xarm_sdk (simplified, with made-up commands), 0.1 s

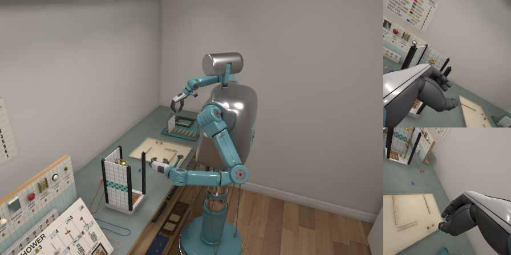R 412 -268 309, 4 2 -100, 82 57 4, 12, tips 15 33 124, 21 60 125, 4 61 126. L 268 315 281, 36 -89 -26, -93 -38 0, 31, tips 15 -23 125, 21 -70 125, 4 -70 125. Base. Camera -270 1447 1125, 28 -85 -46, -94 -34 6
right.set_servo_cartesian([411.6, -267.8, 309.1, 177.7, 0.5, 124.5])
right.set_gripper_position(110)
right.move_thumb(15.1, 33.0, 124.2)
right.move_index(21.0, 60.2, 125.2)
right.move_middle(4.0, 60.5, 125.5)
left.set_servo_cartesian([267.9, 315.2, 281.2, 179.7, -75.0, -67.6])
left.set_gripper_position(277)
left.move_thumb(15.4, -23.3, 124.7)
left.move_index(20.9, -69.7, 125.2)
left.move_middle(4.3, -69.5, 125.2)
base.move(0.0, 0.0, 0.0)

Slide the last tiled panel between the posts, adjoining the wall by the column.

right.set_servo_cartesian([431.2, -300.2, 297.1, 177.0, 0.8, 118.0])
right.set_gripper_position(108)
right.move_thumb(15.2, 33.1, 124.2)
right.move_index(21.5, 60.3, 125.7)
right.move_middle(4.0, 59.5, 125.5)
left.set_servo_cartesian([268.0, 315.1, 281.2, 179.7, -75.0, -67.6])
left.set_gripper_position(276)
left.move_thumb(15.6, -23.3, 124.7)
left.move_middle(4.3, -69.3, 124.8)
base.move(0.0, 0.2, 0.0)
